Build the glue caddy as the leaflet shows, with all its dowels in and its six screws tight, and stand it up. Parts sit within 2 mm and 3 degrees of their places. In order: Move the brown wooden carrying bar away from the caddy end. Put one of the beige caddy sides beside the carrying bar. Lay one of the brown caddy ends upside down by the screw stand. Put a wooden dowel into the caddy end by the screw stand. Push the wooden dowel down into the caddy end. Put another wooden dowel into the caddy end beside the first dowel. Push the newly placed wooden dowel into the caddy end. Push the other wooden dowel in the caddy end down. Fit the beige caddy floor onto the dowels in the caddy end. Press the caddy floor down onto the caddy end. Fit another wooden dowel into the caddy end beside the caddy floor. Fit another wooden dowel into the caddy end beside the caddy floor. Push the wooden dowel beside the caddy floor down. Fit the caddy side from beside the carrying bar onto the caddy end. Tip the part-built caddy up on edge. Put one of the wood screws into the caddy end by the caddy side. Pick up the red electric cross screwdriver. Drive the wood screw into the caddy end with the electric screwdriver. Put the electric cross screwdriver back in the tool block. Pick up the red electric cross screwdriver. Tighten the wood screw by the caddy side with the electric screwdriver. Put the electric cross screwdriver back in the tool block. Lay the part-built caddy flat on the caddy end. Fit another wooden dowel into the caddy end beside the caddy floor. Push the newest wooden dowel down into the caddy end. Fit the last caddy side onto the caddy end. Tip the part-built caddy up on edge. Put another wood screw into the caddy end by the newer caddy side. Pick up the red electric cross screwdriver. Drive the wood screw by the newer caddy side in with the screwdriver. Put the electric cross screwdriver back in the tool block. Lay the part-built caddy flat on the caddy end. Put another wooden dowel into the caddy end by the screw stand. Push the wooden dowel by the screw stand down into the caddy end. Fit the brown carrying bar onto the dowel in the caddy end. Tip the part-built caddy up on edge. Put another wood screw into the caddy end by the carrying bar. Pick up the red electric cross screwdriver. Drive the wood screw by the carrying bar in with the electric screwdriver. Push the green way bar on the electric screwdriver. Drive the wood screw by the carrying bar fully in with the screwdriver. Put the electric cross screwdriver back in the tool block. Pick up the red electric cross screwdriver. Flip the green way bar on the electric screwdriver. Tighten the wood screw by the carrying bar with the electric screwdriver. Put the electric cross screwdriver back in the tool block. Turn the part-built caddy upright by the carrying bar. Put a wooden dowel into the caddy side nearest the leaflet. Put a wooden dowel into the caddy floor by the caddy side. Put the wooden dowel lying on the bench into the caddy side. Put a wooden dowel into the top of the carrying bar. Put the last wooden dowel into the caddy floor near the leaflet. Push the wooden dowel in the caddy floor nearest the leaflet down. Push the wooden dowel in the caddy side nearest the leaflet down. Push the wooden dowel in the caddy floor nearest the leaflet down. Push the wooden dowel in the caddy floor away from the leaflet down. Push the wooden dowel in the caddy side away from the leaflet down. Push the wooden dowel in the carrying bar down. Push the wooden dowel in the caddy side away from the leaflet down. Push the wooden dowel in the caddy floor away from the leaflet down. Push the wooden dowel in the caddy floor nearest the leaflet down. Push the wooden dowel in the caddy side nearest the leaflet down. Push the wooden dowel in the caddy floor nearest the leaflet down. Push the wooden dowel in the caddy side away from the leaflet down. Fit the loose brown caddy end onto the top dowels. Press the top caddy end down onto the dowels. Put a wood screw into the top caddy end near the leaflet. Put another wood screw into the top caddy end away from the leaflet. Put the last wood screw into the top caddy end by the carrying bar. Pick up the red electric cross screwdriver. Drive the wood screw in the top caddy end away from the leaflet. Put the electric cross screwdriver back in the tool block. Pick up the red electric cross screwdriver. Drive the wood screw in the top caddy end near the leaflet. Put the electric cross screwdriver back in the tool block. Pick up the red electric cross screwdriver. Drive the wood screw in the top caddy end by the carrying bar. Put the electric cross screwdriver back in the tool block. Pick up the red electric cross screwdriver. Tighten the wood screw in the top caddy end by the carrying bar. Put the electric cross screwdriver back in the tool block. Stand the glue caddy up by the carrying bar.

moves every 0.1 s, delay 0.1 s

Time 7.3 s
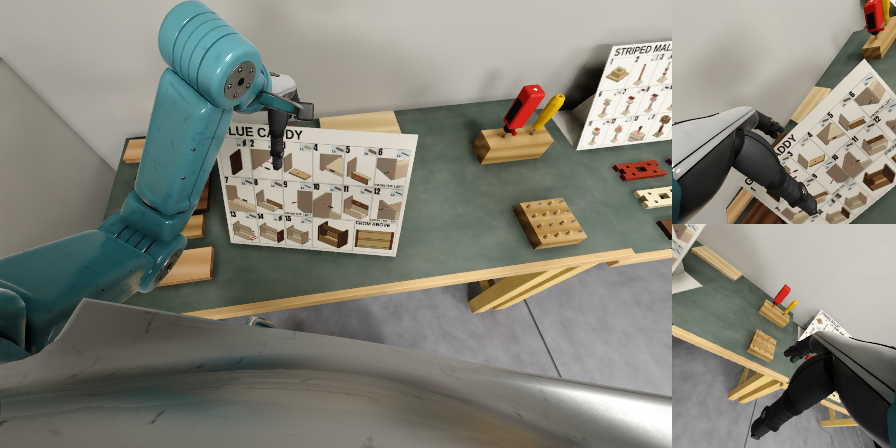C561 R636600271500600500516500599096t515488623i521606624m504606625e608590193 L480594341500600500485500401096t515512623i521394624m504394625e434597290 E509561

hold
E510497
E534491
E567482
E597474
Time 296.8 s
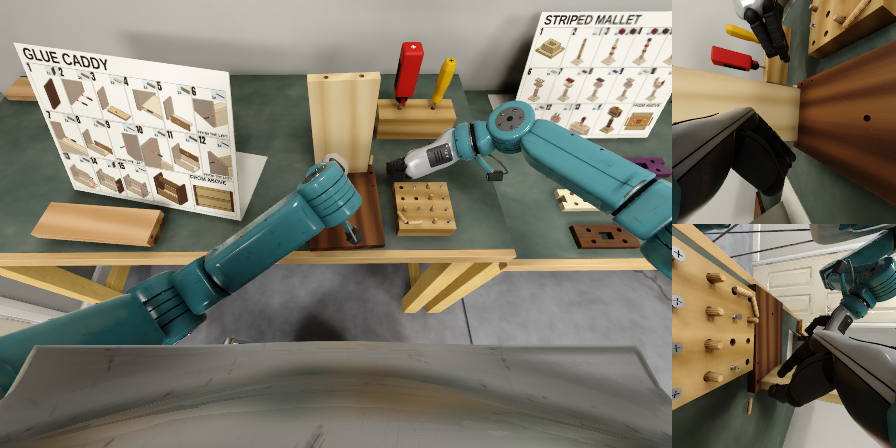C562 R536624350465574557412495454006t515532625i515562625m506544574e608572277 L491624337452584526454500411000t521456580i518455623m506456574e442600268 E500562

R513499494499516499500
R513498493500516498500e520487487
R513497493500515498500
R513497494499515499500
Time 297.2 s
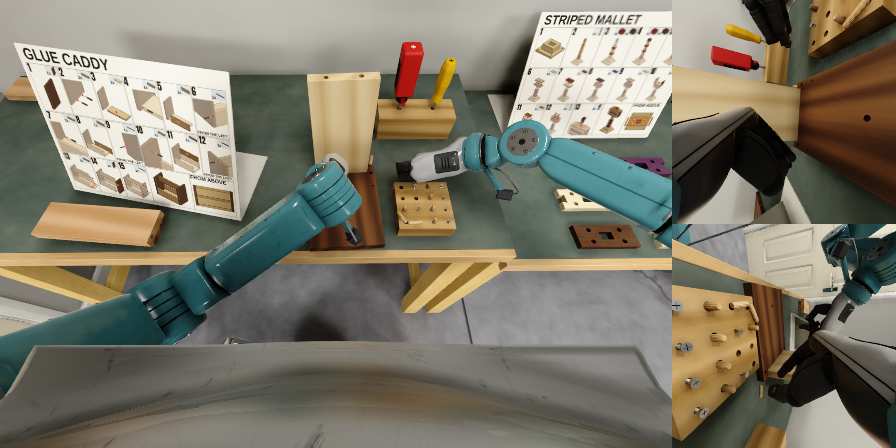C562 R542623348482575563403497476006t515532625i515562625m506544574e616568271 L490624337452584526454500411000t521456580i518455623m506456574e442600268 E500562

R513498493499515499500
R513498493499515499500
R512498494499516499500
R512499494499516499500
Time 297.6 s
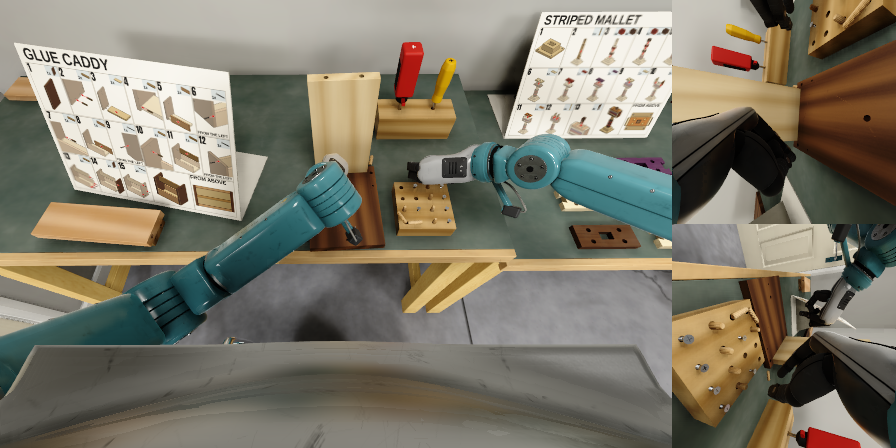C562 R548623345495576565400498495006t515532625i515562625m506544574e620564268 L490624337452584526454500411000t521456580i518455623m506456574e442600268 E500562

R512502495500515498500
R511507496500514498500
R507512498500509499500
R504515499
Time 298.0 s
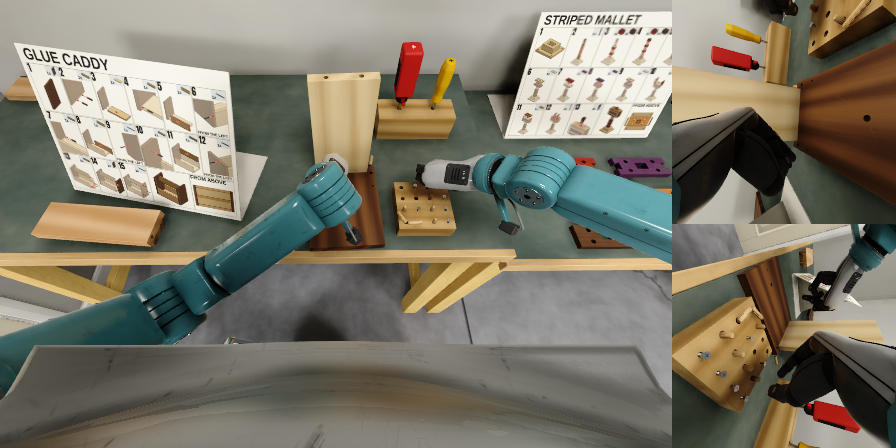C562 R553625343511576564401500517006t515532625i515562625m506544574e621569261 L490624337452584526454500411000t521456580i518455623m506456574e442600268 E500562

R502514500
R501512500
R500507501
hold
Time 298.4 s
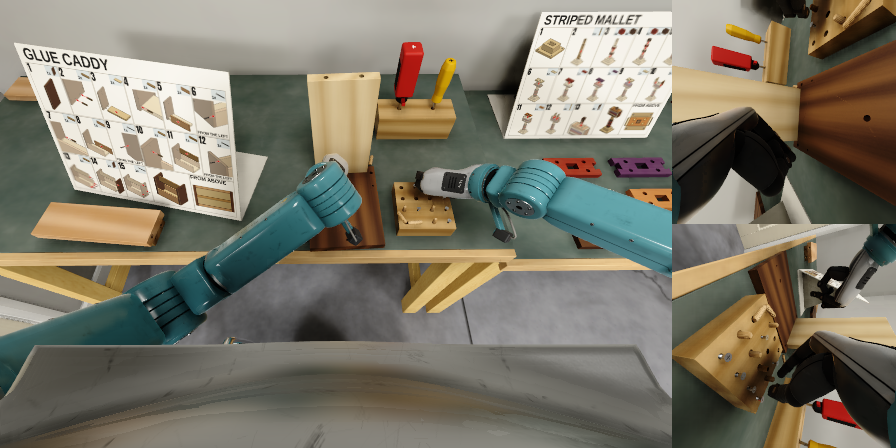C562 R554630343511576564401500517006t515532625i515562625m506544574e620571261 L490624337452584526454500411000t521456580i518455623m506456574e442600268 E500562

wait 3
R500501500
R500502500
R500504500
R500504500
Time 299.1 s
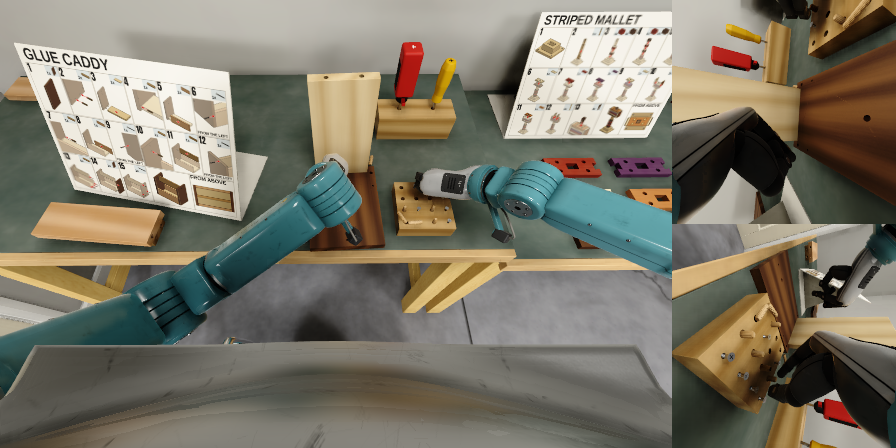C562 R554631343511576564401500517006t515532625i515562625m506544574e619571261 L491624337452584526454500411000t521456580i518455623m506456574e442600268 E500562

R500504500
R500504500
R500504500
R500503500
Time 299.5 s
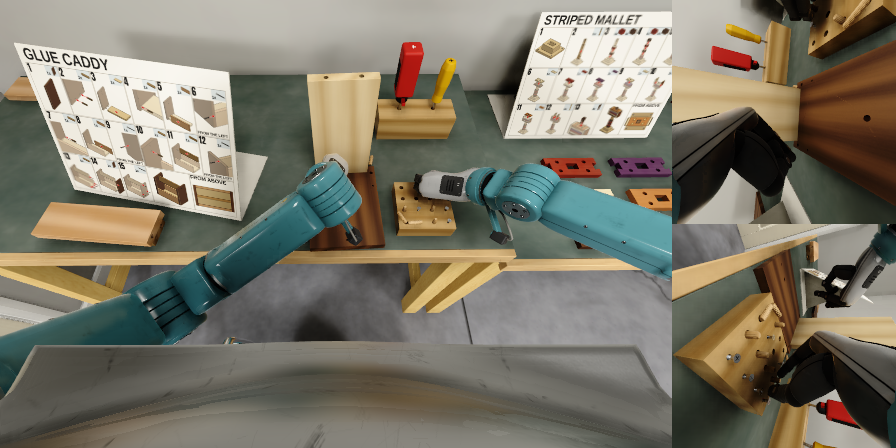C562 R554632343511576564401500517006t515532625i515562625m506544574e619572261 L491624337452584526454500411000t521456580i518455623m506456574e442600268 E500562

R500503500t500499499
hold
R500503501
hold
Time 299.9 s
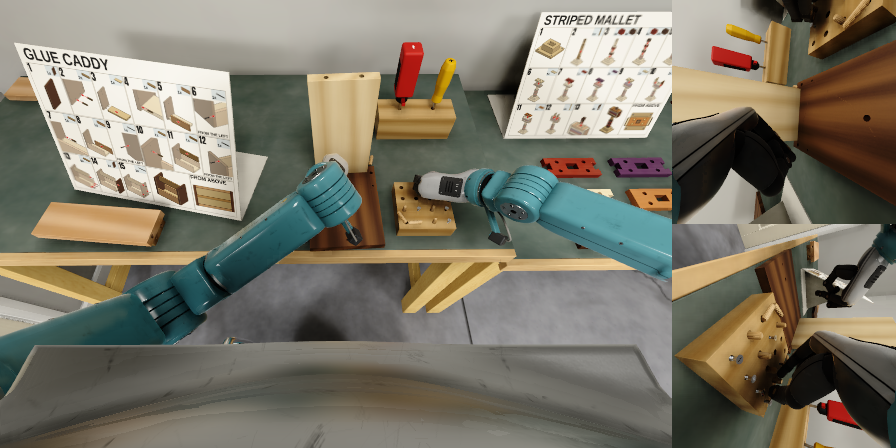C562 R554633343511576564401500517006t515531624i515562625m506544574e619573261 L491624337452584526454500411000t521456580i518455623m506456574e442600268 E500562

Rt501502500i500499500
Rt501506499i501496499m500500497
hold
Ri501496499m500500497
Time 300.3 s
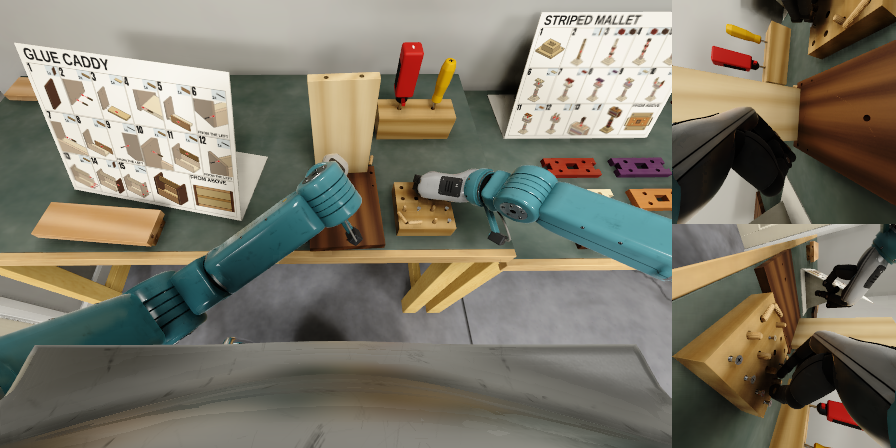C562 R553633344511576564401500517002t515535623i516560624m506544572e619573261 L490624337452584526454500411000t521456580i518455623m506456574e442600268 E500562

Rm500500497
Rm500500497
Rt500502500m500500497
Rm500500497
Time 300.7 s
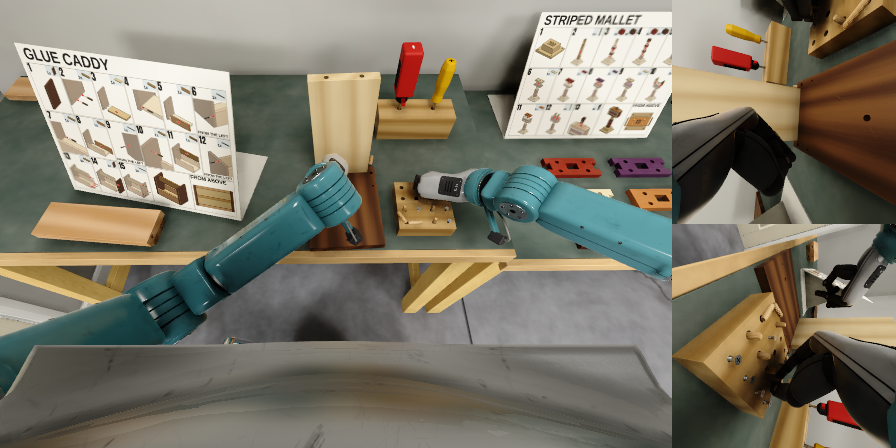C562 R553633344511576564401500517000t515537623i516559624m507544569e619573261 L491624337452584526454500411000t521456580i518455623m506456574e442600268 E500562

Ri500497500m500500497
Ri500496499m500500497
Rt500502499
Ri501496499
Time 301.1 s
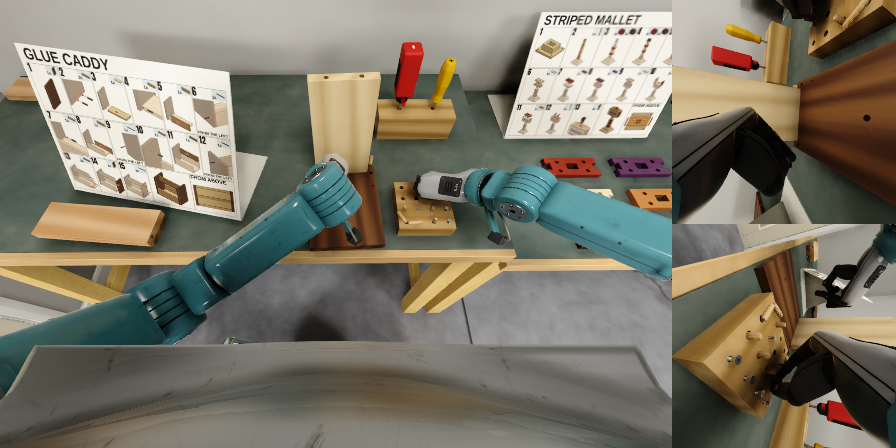C562 R553633344511576564401500517000t515537623i516558624m507544565e619573261 L491624337452584526454500411000t521456580i518455623m506456574e442600268 E500562

hold
hold
hold
R502501500
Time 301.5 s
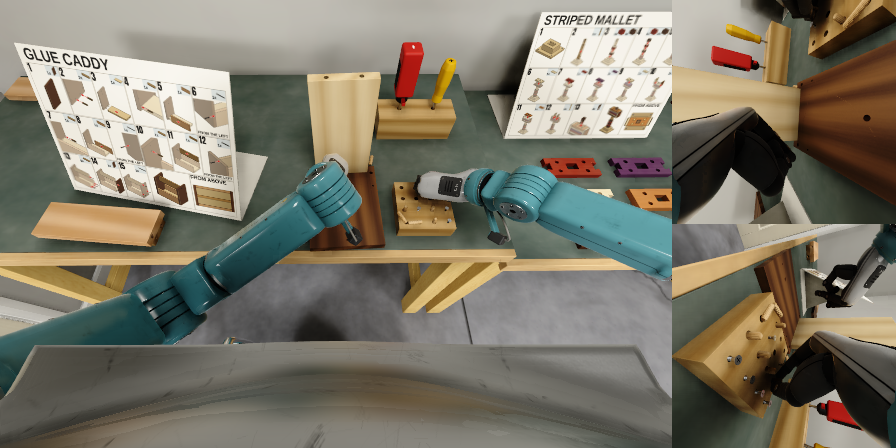C562 R553633344511576564401500517000t515537623i516558624m507544565e619573261 L491624337452584526454500411000t521456580i518455623m506456574e442600268 E500562

R501499500
R501497500
R501494500t500501500i500498499
R501492500t500500501i499500500m500500501
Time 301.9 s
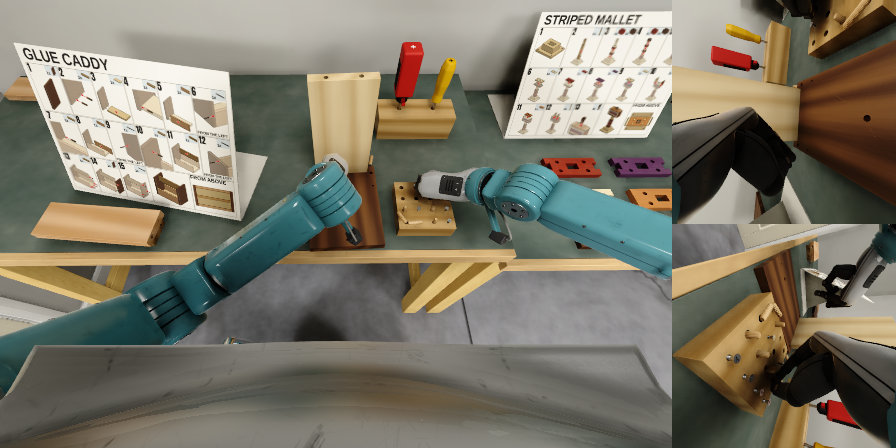C562 R554631343511576564401500517000t515537623i516557624m507544565e619572261 L490624337452584526454500411000t521456580i518455623m506456574e442600268 E500562

R501491500m500500502
R500491500
R500492500i500498500m500500502
R500495500
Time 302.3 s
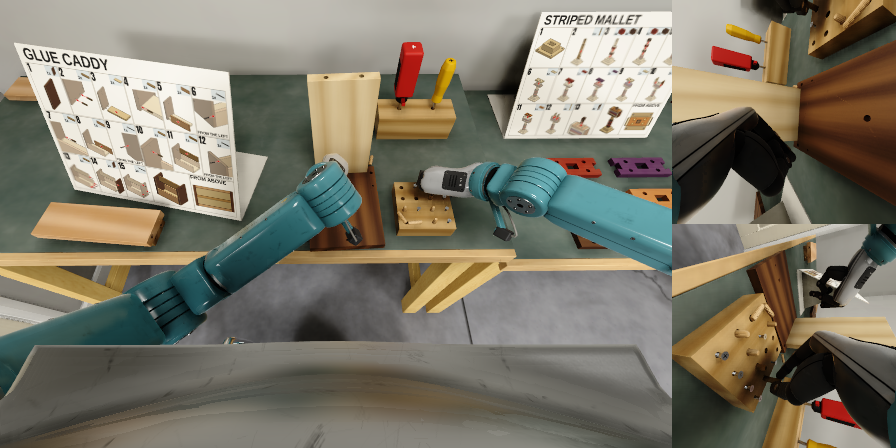C562 R554628343511576564401500517000t515537624i516558625m507544566e620570261 L490624337452584526454500411000t521456580i518455623m506456574e442600268 E500562

Rt500502500
hold
Rt500503499i500498499
R500499500
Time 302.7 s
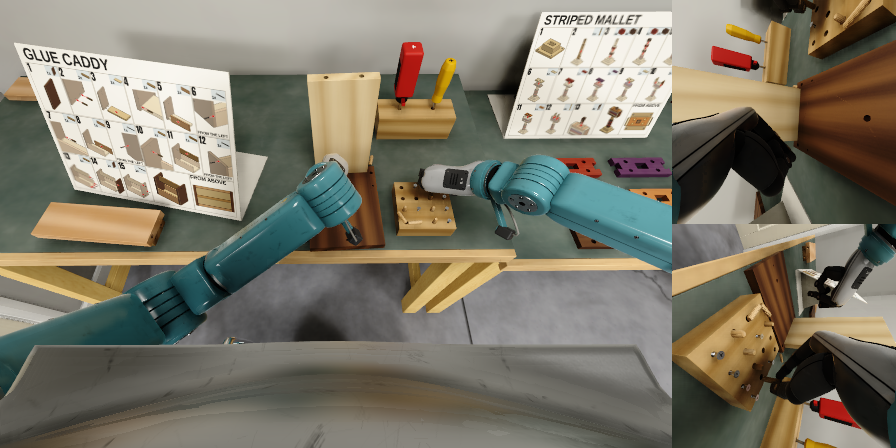C562 R554627343511576564401500517000t515537624i516557625m507544567e620570261 L491624337452584526454500411000t521456580i518455623m506456574e442600268 E500562

R499494500
R498489500500498500500i500497500
R495490502500493500500
R491495504499487500500
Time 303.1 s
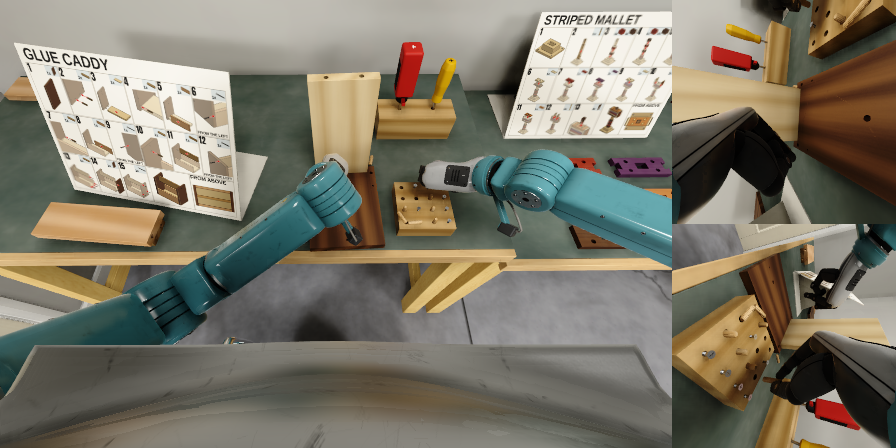C562 R553624343510576564401500515000t515537624i516557625m507544567e621569261 L491624337452584526454500411000t521456580i518455623m506456574e442600268 E500562

R489498506499485500500
R489500506500485500500
R489501506500485500500
R489501507500484500500
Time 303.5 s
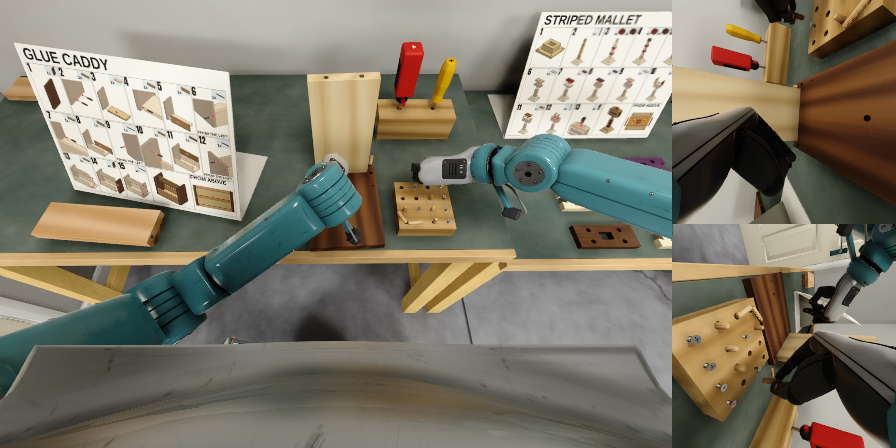C562 R548624346494577564400501490000t515537624i516557625m507544567e619562270 L491624337452584526454500411000t521456580i518455623m506456574e442600268 E500562

R487501506500484500500
R487501506500484500500
R487502506500484500500
R487501507500484501500
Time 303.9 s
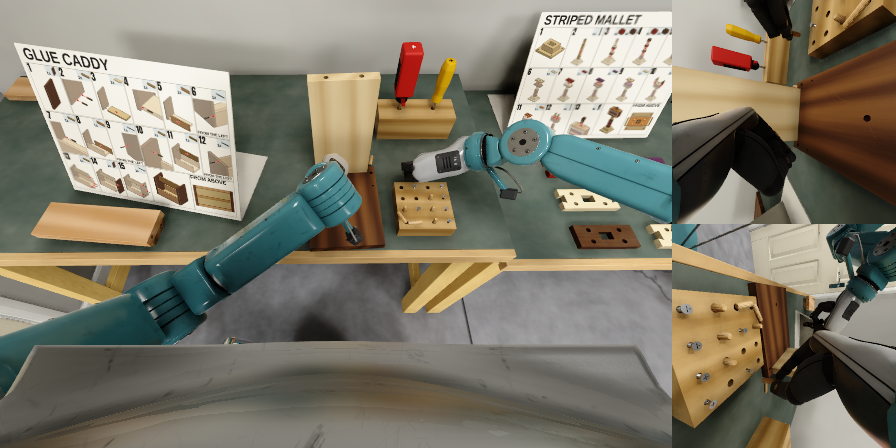C562 R542624349479577561406501467000t515537624i516557625m507544567e614565275 L491624337452584526454500411000t521456580i518455623m506456574e442600268 E500562

R488501507500485500500e482505516
R488501508500485500500e481502518
R488501508500485500500
R488501508500485500500
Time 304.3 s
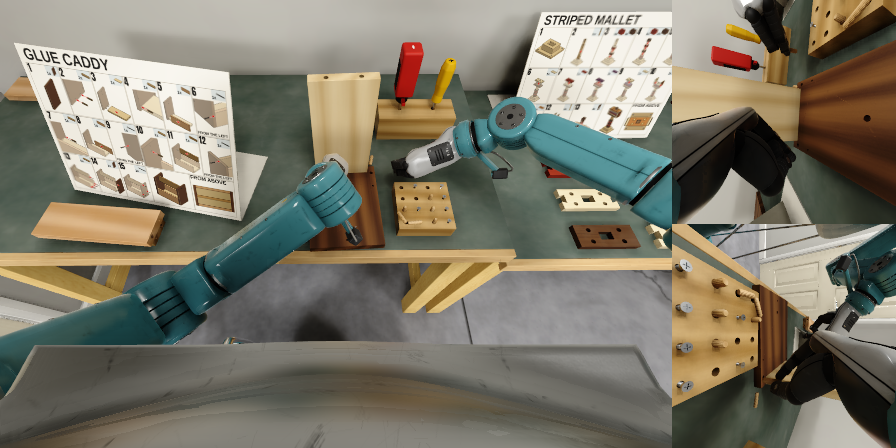C562 R536625352465576554416500446000t515537624i516557625m507544567e605568282 L490624337452584526454500411000t521456580i518455623m506456574e442600268 E500562

R488501507500485499500
R487501507500485499500
R485503508500486500500
R483506509500488500500
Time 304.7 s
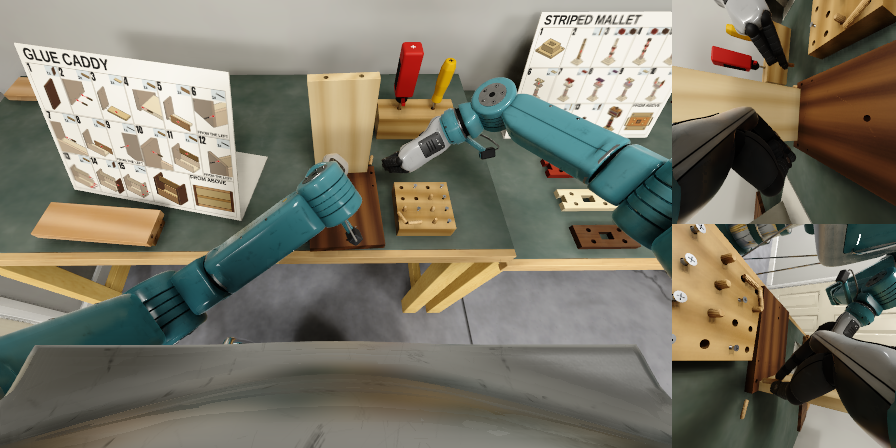C562 R530625354455577546428500431000t515537624i516557625m507544567e597568288 L491624337452584526454500411000t521456580i518455623m506456574e442600268 E500562

R484510507500493499500
R486512505
R492512503
R497511501
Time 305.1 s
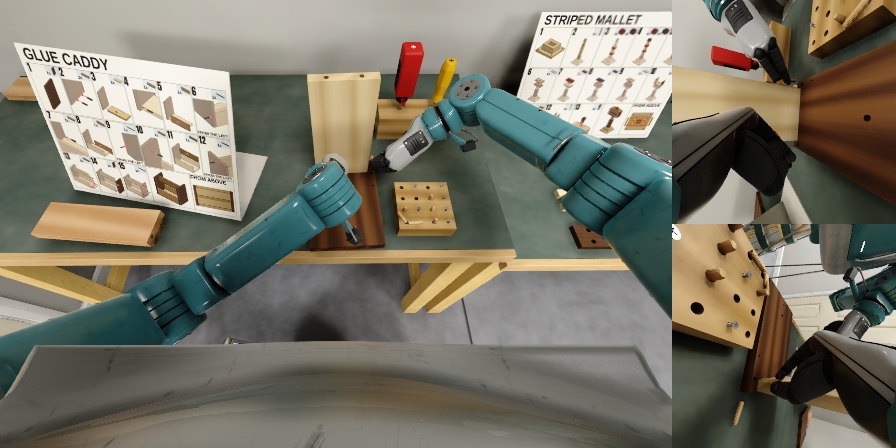C562 R524629357452577542435500424000t515537624i516557625m507544567e584569294 L491624337452584526454500411000t521456580i518455623m506456574e442600268 E500562

hold
R500502500500500500500
hold
hold
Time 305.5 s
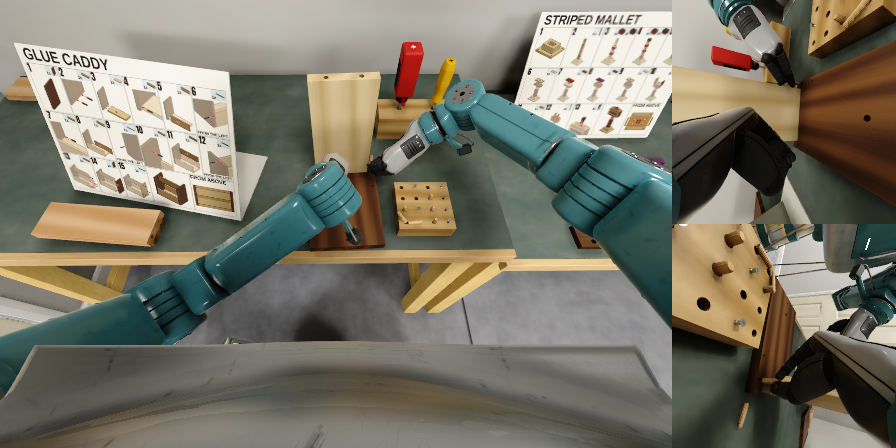C562 R524632357452577542434500425000t515537624i516557625m507544567e582570294 L491624337452584526454500411000t521456580i518455623m506456574e442600268 E500562

R499501501498500500500
R499502502496500500500
R499502503495500501500
R500501502495500501500
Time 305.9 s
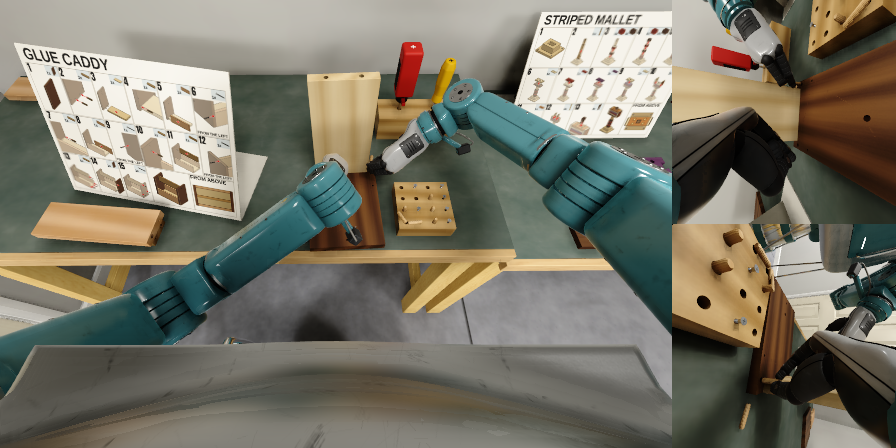C562 R523632358451578538434496425000t515537624i516557625m507544567e577569296 L490624337452584526454500411000t521456580i518455623m506456574e442600268 E500562

hold
hold
hold
R500501500
R499502500
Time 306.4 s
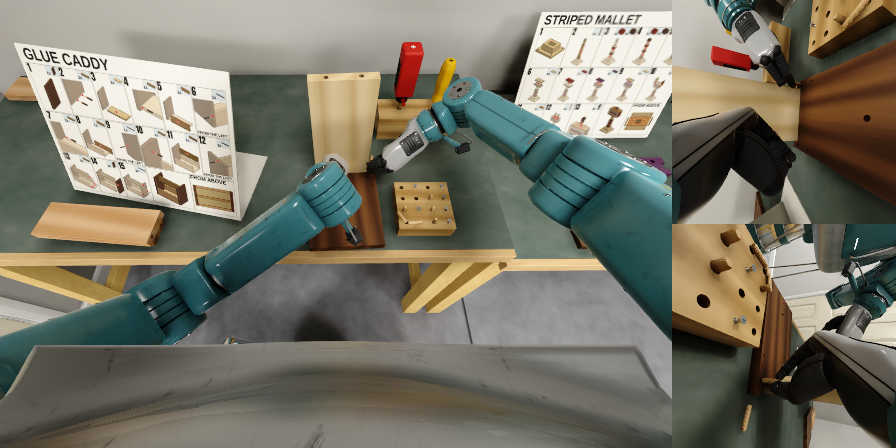C562 R523632358451579536434494425000t515537624i516557625m507544567e574569297 L490624337452584526454500411000t521456580i518455623m506456574e442600268 E500562

hold
hold
hold
R500502500
R499503500
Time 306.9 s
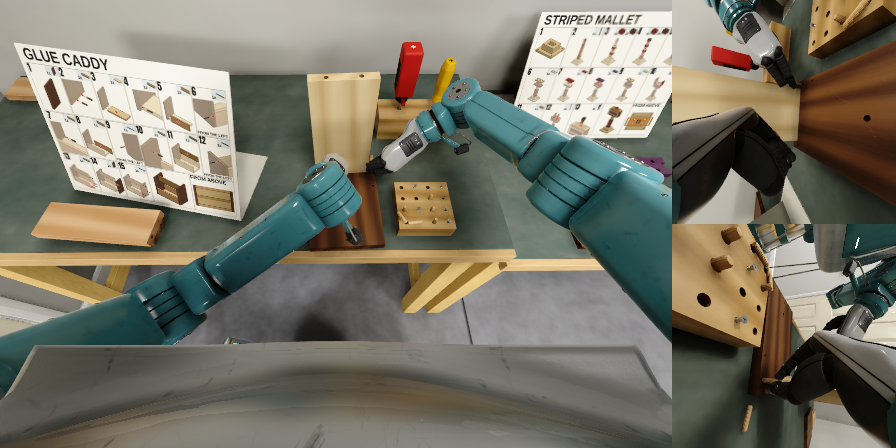C562 R523633358451579537434494425000t515537624i516557625m507544567e574569297 L491624337452584526454500411000t521456580i518455623m506456574e442600268 E500562

hold
hold
Rt501503500
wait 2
Rt500501499i500499500
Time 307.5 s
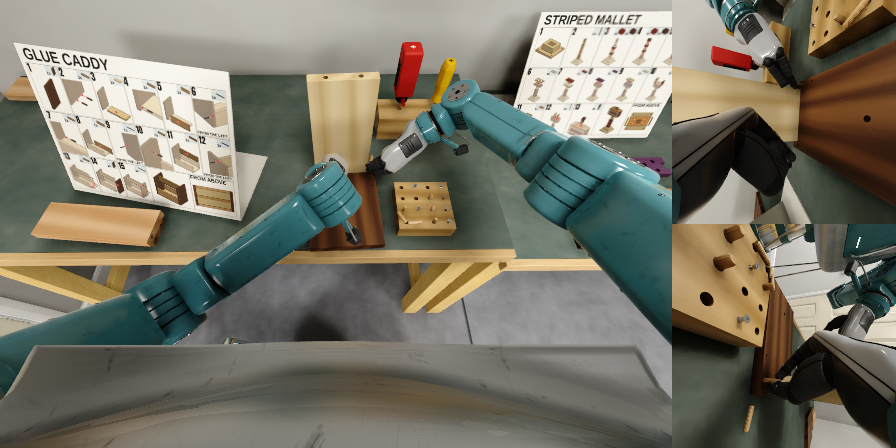C562 R523634358451579536434494425000t516536624i516556625m507544567e573569297 L490624337452584526454500411000t521456580i518455623m506456574e442600268 E500562

Rt500500499i500501500
Rt500499499i500502500
Rt500498500i500503500
Rt500498500i500503500
Rt499498500i499503500
Rt500498500
Rt500499500i500502500m500500502
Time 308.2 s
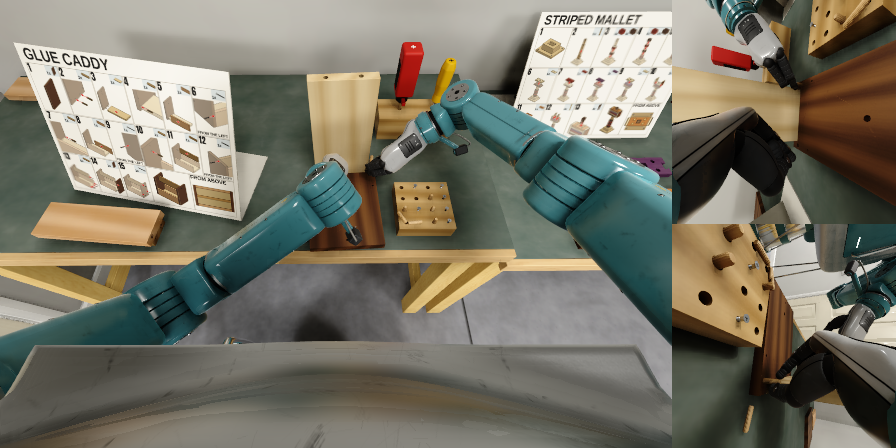C562 R523634358451579536434494425005t515532624i516560625m507544568e573569297 L491624337452584526454500411000t521456580i518455623m506456574e442600268 E500562

Ri500502500m500499504
hold
Rm500499503
Rm499500502
R501499499m499500502
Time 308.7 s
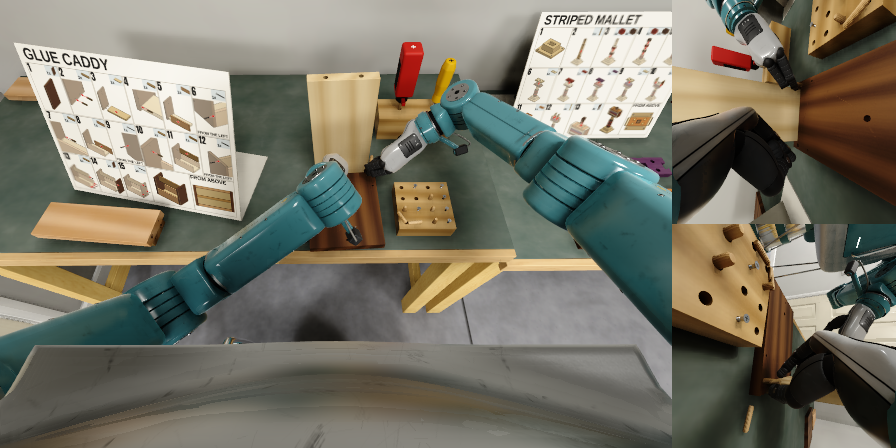C562 R523634358451579536434494425005t515532624i516562625m507543572e573569297 L491624337452584526454500411000t521456580i518455623m506456574e442600268 E500562

R504494497m500501502
R507488495499501500500
R509487493497504501500
R509489493495507502500
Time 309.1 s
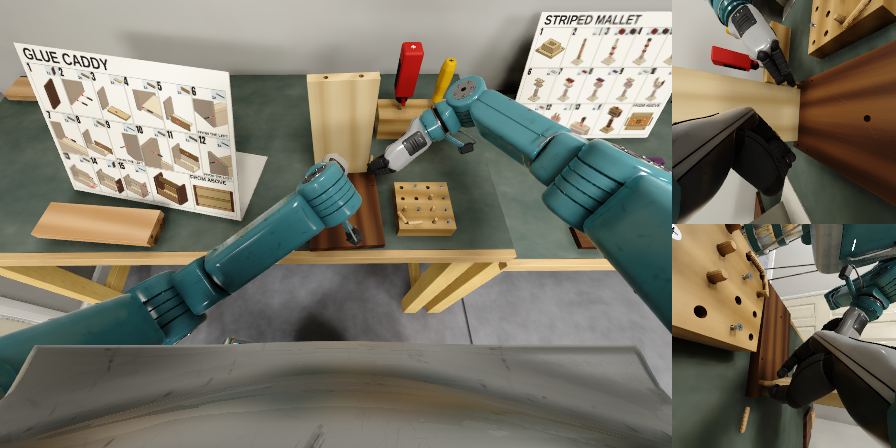C562 R525630356452580536432493427005t515532624i516562625m507544574e582569295 L491624337452584526454500411000t521456580i518455623m506456574e442600268 E500562

R507492494494510503500e524500491
R506495495493511503500
R506497495493512503500
R505498495493512504500
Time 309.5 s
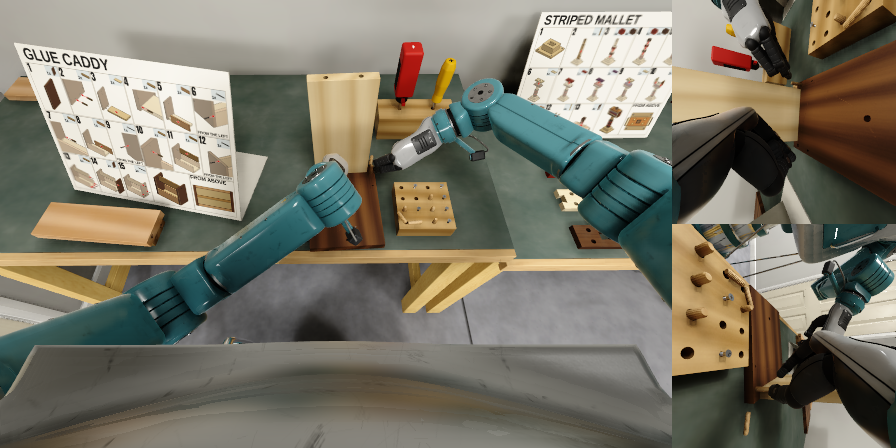C562 R528627354454581536423484438006t515532624i516562625m507544574e589569292 L490624337452584526454500411000t521456580i518455623m506456574e442600268 E500562

R505497496493512504500
R506498496492512503500
R506497496492512503500
R506498495493512503500
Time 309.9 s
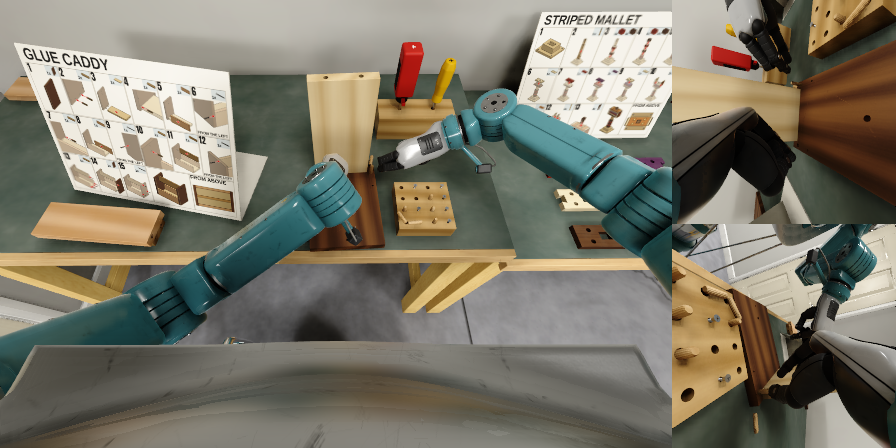C562 R530626352457583535414475455006t515532624i516562625m507544574e596571287 L490624337452584526454500411000t521456580i518455623m506456574e442600268 E500562

R506497495493512503500
R505497495493511503500
R504497497494510503500
R503498497495508503500
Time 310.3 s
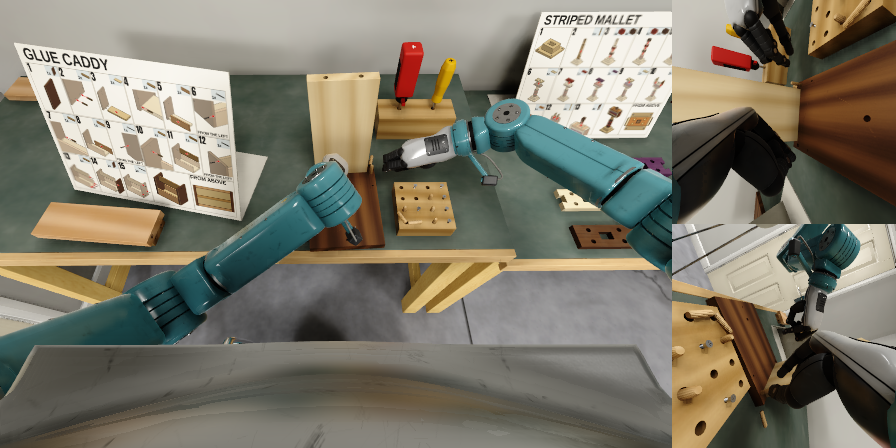C562 R533625350459585533409466475006t515532624i516562625m507544574e603572281 L490624337452584526454500411000t521456580i518455623m506456574e442600268 E500562

R503499498497505502500
R502499499498503501500
R501500499499502500500
hold
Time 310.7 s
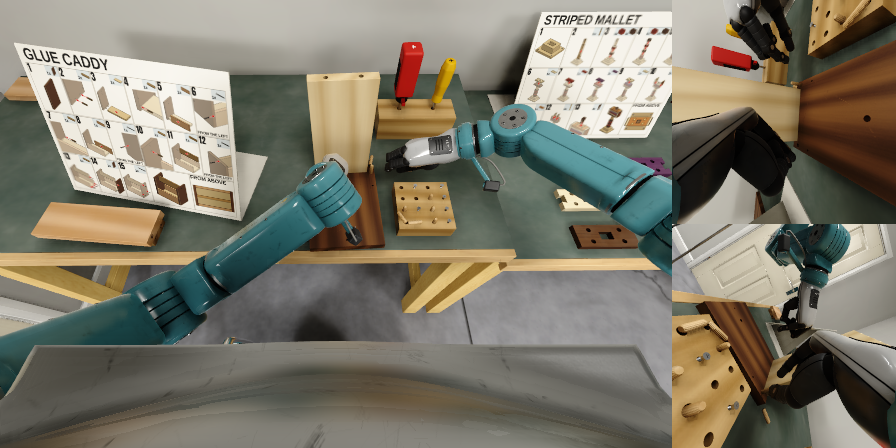C562 R534625349460585533409464482006t515532624i516562625m507544574e605572280 L490624337452584526454500411000t521456580i518455623m506456574e442600268 E500562

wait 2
Rt504501501i499504501m500500501
Rt527512497i499524501m499502517
Rt545530485i503554492m497527545
Rt544547469i508568477m496579544
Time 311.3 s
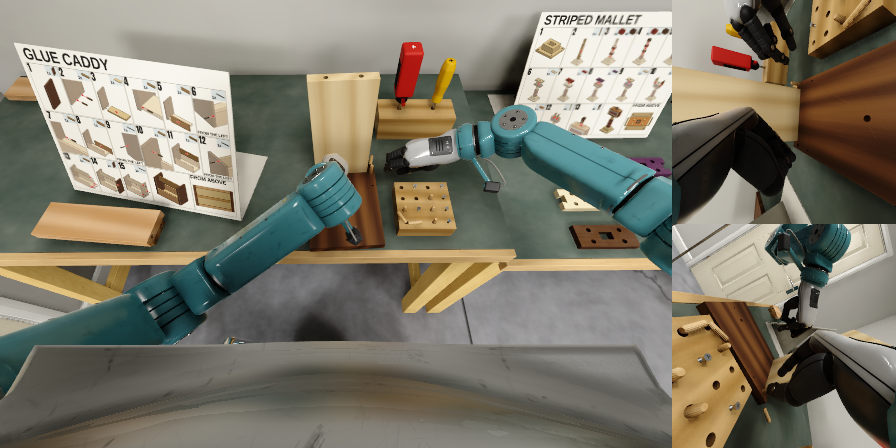C562 R534625349460586533408464482007t524534625i515569626m506543579e605572280 L491624337452584526454500411000t521456580i518455623m506456574e442600268 E500562

Rt521554458i509552474m499605507
Rt497545463i509527480
Rt489526477i505511490
Rt491509494i501501500m501506494
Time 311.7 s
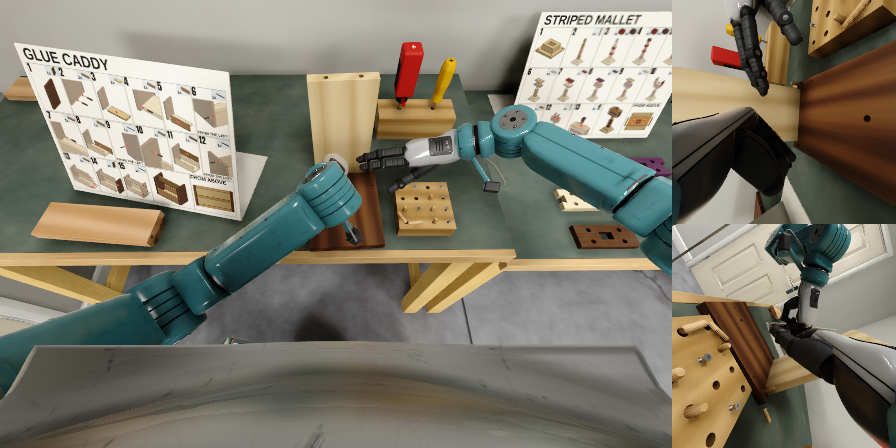C562 R534625349460586533408464482031t565598578i525640601m504648607e605572280 L491624337452584526454500411000t521456580i518455623m506456574e442600268 E500562

Rt497494505i494478518m500478515
Rt495479513i491445529m499431519
Rt485466512i492420521m501402486
Rt472457503i497434508m502422457
